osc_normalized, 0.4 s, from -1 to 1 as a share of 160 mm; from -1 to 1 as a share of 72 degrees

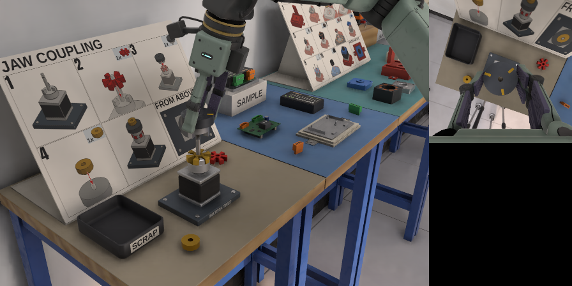R 564 278 1026, 22 18 -96, 64 -77 0, 58. Camera -57 602 1322, 78 -44 -45, -50 -87 -1

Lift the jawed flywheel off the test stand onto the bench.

[-0.001, 0.000, 0.083, 0.000, 0.000, 0.000, 0.25]
